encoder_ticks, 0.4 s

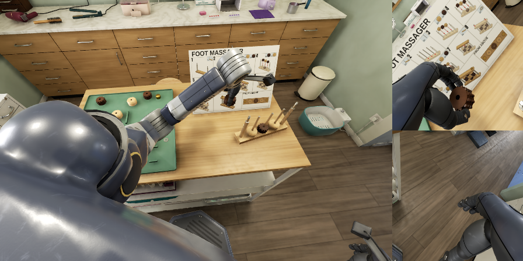R joints 35 -11 0 136 0 -100 0, 277 -329 939, -17 12 -98, 80 -56 -21, 96, tips 15 -12 123, 21 106 124, 4 106 125, -13 107 122, -28 104 102. L joints 26 51 -49 99 14 -105 46, 550 179 1055, 0 0 -100, -95 -32 0, 41, tips 15 -18 124, 24 -74 125, 6 -75 125, -10 -42 56, -22 -42 51. Torso joints 647. Base. Head 33 56. Camera 93 40 1497, 47 31 -83, 55 -83 0
2451,1928,2047,3592,2048,909,2048,96,15,-12,123,21,106,124,4,106,125,-13,107,122,-28,104,102,2344,2634,1493,3173,2209,852,2576,41,15,-18,124,24,-74,125,6,-75,125,-10,-42,56,-22,-42,51,647,0,0,2048,2429,2680

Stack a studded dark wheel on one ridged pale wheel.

2451,1929,2047,3593,2049,908,2048,96,15,-12,123,21,106,124,4,106,125,-13,107,122,-28,104,102,2186,2716,1500,3051,2232,879,2620,26,15,-29,122,23,-68,124,6,-69,123,-10,-42,57,-21,-41,51,647,0,0,2048,2428,2680
